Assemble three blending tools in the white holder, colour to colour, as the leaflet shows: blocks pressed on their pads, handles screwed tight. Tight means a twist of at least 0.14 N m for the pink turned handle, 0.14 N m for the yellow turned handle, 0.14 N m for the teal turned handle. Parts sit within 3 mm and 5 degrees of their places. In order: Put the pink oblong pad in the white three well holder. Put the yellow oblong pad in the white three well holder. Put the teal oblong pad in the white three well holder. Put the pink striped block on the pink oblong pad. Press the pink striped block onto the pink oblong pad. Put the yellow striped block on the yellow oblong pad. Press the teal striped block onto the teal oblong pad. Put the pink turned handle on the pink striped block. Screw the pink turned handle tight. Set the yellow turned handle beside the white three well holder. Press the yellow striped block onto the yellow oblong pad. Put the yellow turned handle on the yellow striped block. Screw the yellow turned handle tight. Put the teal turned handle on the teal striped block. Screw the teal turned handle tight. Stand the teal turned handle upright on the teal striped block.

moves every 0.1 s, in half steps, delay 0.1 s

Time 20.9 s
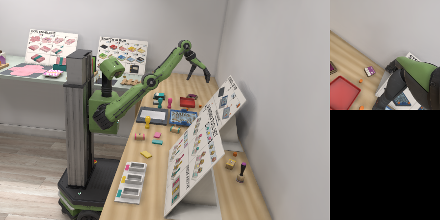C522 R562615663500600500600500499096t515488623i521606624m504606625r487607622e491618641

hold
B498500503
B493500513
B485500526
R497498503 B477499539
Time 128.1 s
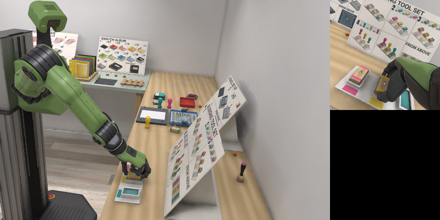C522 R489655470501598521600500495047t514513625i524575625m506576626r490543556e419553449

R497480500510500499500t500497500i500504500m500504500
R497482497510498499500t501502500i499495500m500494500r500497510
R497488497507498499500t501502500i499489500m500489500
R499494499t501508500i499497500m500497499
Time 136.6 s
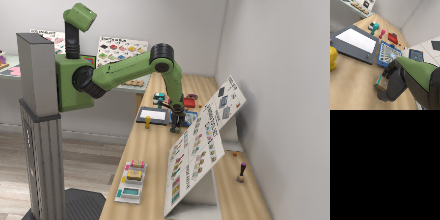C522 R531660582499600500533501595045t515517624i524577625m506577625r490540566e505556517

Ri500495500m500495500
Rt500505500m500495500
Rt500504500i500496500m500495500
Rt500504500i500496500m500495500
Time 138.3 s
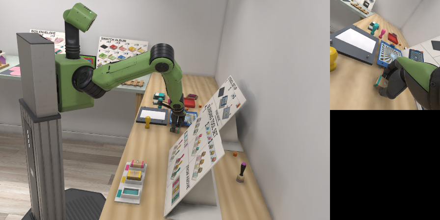C522 R531660582498600500533501594025t515527624i523567625m507567625r490540560e505556517

R504476501507500516500
R506458500508498520500
R510440499508498523500r500501498
R514418500509494521500
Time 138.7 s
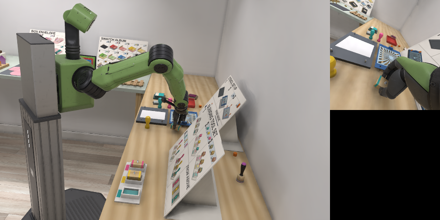C522 R531653582486599505532500595025t515527624i523567625m507567625r490541557e503554513

R510404502508492517500
R506400500507490513500
R499406499504490510500
R494426497503490509500
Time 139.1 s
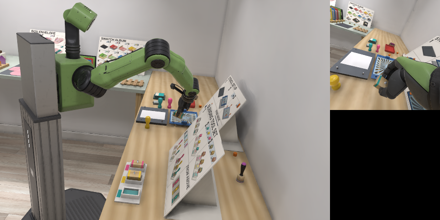C522 R533635582475596509527498596025t515527624i523567625m507567625r490542556e499550511

R496446496501492504500
R497468497
hold
hold
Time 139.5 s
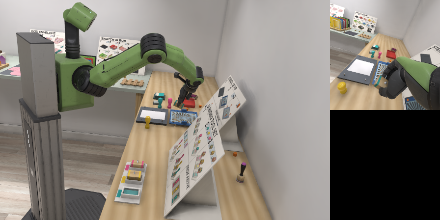C522 R532623582471595509522498597025t515527624i523567625m507567625r490542556e496546510

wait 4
R499500499500500500500
hold
R500500500
R500500500500500500500
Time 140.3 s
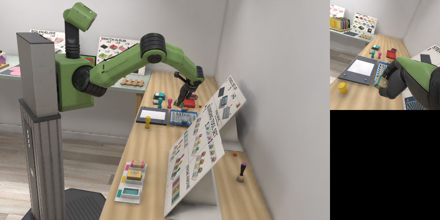C522 R532623582471595509522498597025t515527624i523567625m507567625r490542556e496546510

B500500499
B498500493
B493500481
B488500466
B483501452
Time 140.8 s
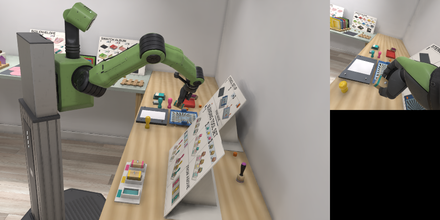C522 R532623578471595509524498597025t515527624i523567625m507567625r490542556e494546507

B480501441
R500498497 B477501433
B475502427
B473502422
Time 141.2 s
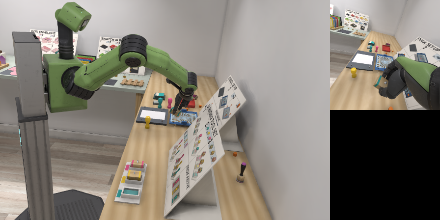C522 R525623547473595515542498591025t515527624i523567625m507567625r490542556e471546481

B472502423
B473502425
B475502429
B478501436
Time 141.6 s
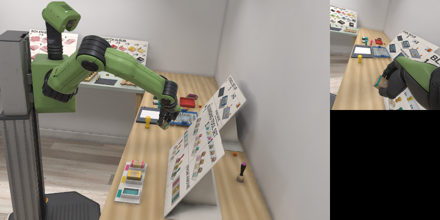C522 R510623515476595520559498581025t515527624i523567625m507567625r490542556e448546464

B481501447
B485501457
R501500504 B489501470
B494500484
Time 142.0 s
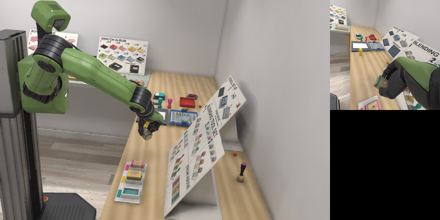C522 R494623493480595523571498570025t515527624i523567625m507567625r490542556e425546452

hold
hold
hold
R499500501
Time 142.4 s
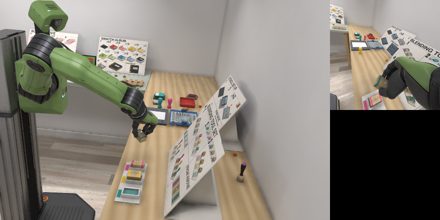C522 R491623489481595524573498568025t515527624i523567625m507567625r490542556e420546451

hold
hold
R501502499
R502506490499494499500
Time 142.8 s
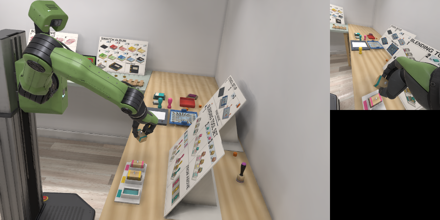C522 R491623489481595524573498568025t515527624i523567625m507567625r490542556e420546451

R502514476494486497500
R505526459492476494500
R505538448490470493500
R504544438490466493500
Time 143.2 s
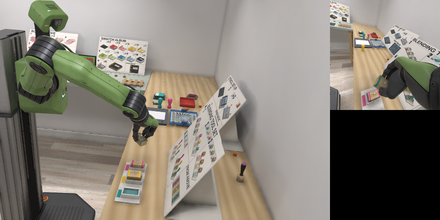C522 R491627483481597518564499577025t515527624i523567625m507567625r490542556e424549450

R503544434492464491500
R498542435492462491500t502515496i500493498m499491497r500501500
R494540436493462490500
R494538436495462491500
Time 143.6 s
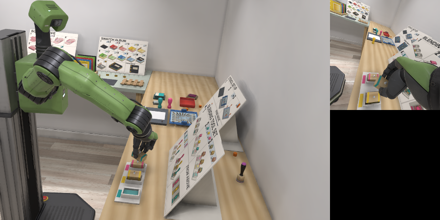C522 R492635471483598509545500589025t515527624i523567625m506567625r490542556e429555449

R491538436495462491500
R490534440497462491500
R487532446497464491500
R488532459499472490500
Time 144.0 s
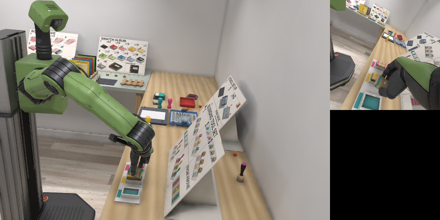C522 R490643457489599502519500598025t516527624i524567625m506566625r490543556e434562449

R491534473499482490500
R495534486499490490500
R496528496499496493500
R499518501499498496500
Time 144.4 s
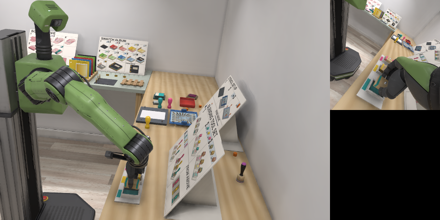C522 R488651450497600501504499600025t516526624i524567625m506566625r490543556e435568447

hold
hold
hold
hold
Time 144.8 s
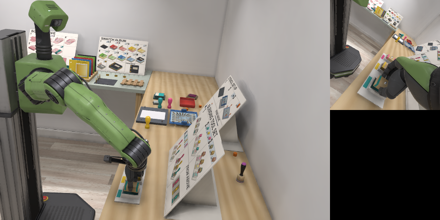C522 R488653450498600500503500600025t516526624i524567625m506566625r490543556e435568447

hold
R496500499501500499500
R494502497503498500500
R494504497
R497504497500498500500
R500504497
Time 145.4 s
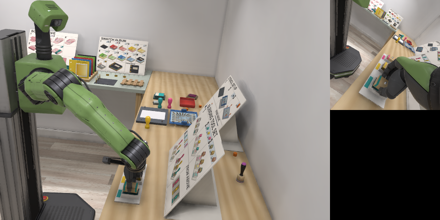C522 R487653450498600501502499600025t516526624i524567625m506566625r490543556e434569446

R501504499
R500506500499500499500
R501506501
R501506501t500516496m500492497
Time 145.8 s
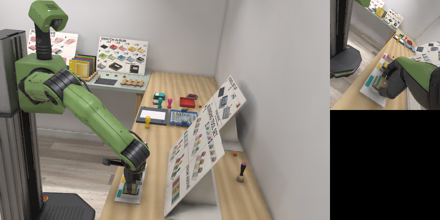C522 R487654449498600501502499600025t516526624i524567625m506566625r490543556e435569446

R501506501
R500508500499500501500
R500506500497500500500
R500502500
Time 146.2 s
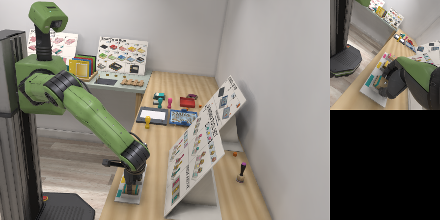C522 R487656450498600500502500600025t515527624i524567625m506567625r490543556e435570446

hold
hold
hold
R500498500t501511497i499494499m499494498
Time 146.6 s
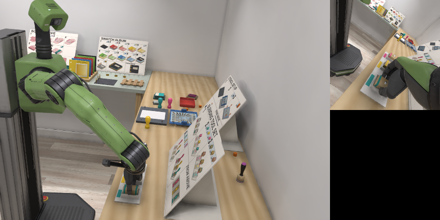C522 R487656450499600499502501600025t515527624i524567625m506567625r490543556e435569446

R500496500503500500500t500504499i500498499m500498499
R501490499t500499500i500501500m500501500
R501484499501500504500t500498500i500502500m500502500
R500478500t500497500i500503500m500503500
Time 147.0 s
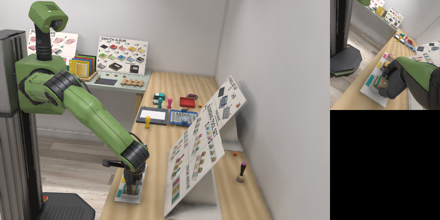C522 R487655449498600501502499600028t515525624i524569625m506568625r490543556e435569446

R497480500501500504500t500503500i499500500m500499500r500497510
R494486500501500504500t501510499i499496500m500495499r500497508
R497496500501500504500t501517497i499492499m500492498r500499504
R500498500t500501500i501499500m500498500r500500503
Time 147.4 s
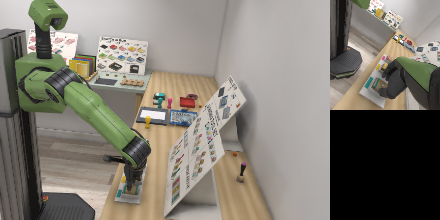C522 R486651449495600501502499600022t515530624i523568625m506566625r490540563e435568447

R500500503t499500501i501497500m500497501
R499502501t499497502i501498501
R499504501m500496501
R500508500t500503500i500496500m500496500
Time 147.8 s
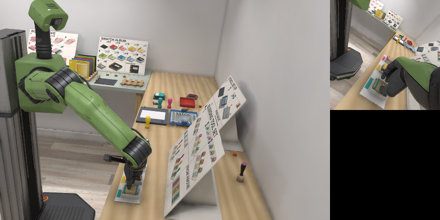C522 R486651450495600501502499600016t515532624i524564625m506563625r490540566e435568447

R500510503500500497500i500499499m500499499
R499512501t501509497i499496499m500496498r500500499
R500510500t500501500i500499500m500499500r500500501
R500512500499500499500t501507498i499497500m500496499r500500499
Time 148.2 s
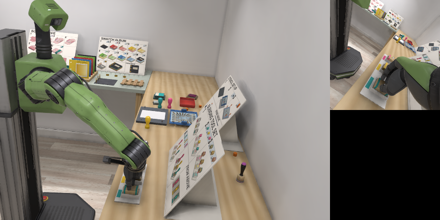C522 R486653450496600501502499600010t515535624i524561625m506560624r490540566e435568447

R500512500t501511496i499495498m500495498r500500497
Rt501513495i499494498m500494497r500500497
R500512497m500495498r500500497
Rr500500497
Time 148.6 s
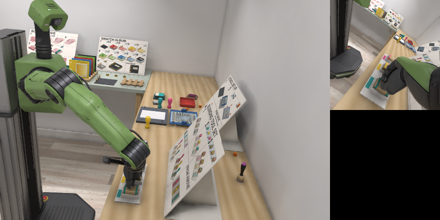C522 R486654450497600501502500600000t517544621i523557623m506555623r490540563e435568447

Rt499505498
Rt499504499r500500497
R501512496t499503499m500498499r500501497
R501514496500500497500t498502500i500498500m500498500
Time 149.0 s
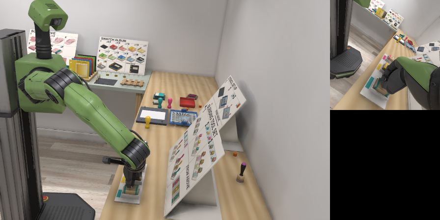C522 R486654450497600501502499600000t518545621i523556623m506554623r490540560e435568447

Rt498500500i500499500m500499500r500501498
R501514496500500500500t498499501i500500501m500500501r500501498
Rt498498501
Rt498497501i500501501m500501501r500501500
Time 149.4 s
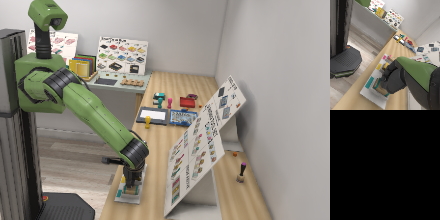C522 R486654450498600501502499600000t518544622i523555623m506554623r490542557e435568446

Rt498496501i500502501m500502501
R501510496t498495501i501503501m500503501r500500503
R503504494500500503500t497491502i501505502m500506502r500499505
R503496494501500504500t497490502i501506502m500507502r500500507
R503484497501500504500t498491502m500506501r500499506
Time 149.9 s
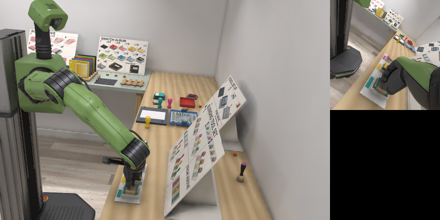C522 R487653450497600501502499600004t516539623i523558625m506557624r490542560e435568446

R501460501503500506500t499494501i500504500m500505501r500499505
R500432503507498507500t500498500i500501500m500502500
R498410507510492504500
R496398513513488499500m500499500
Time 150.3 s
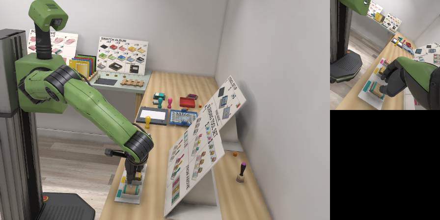C522 R487641450493600505500495600015t515532624i524562625m506562625r490541566e434565448

R490392518514486495500
R480392519516484493500
R473400518516484493500
R471412514514484495500
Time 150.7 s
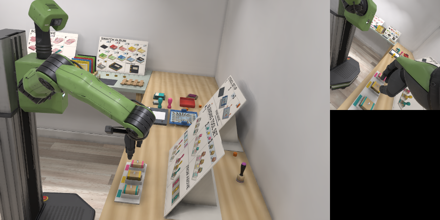C522 R484621454496599514490486598015t515532624i524562625m506562625r490541566e430558448

R476432507510488496500
R483454502506492497500
R490478501504496499500
hold
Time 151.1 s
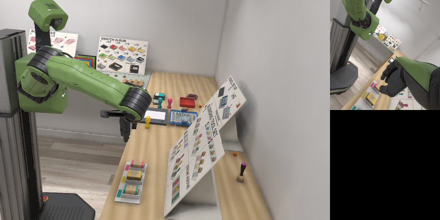C522 R480608455498598520481480596015t515532624i524562625m506562625r490541566e425553447

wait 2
R500500500
hold
B500500502
B501500507
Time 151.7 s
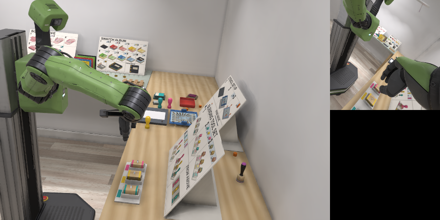C522 R480608455498598520481480596015t515532624i524562625m506562625r490541566e424553447

B502500515
B504500524
R501500504 B505500532
B506500539
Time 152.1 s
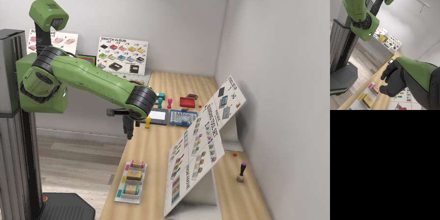C522 R484608460497598520478480595015t515532624i524562625m506562625r490541566e429553449

B506500546
B508500553
R501500501 B509500559
B510501565
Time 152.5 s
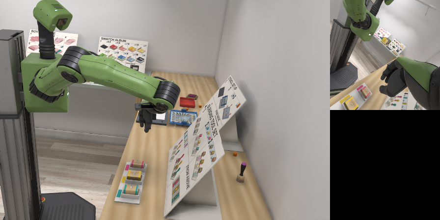C522 R499608479494598520464479591015t515532624i524562625m506562625r490541566e449553462

B510501571
B511501575
R500500503 B512501578
R500500503 B513501582
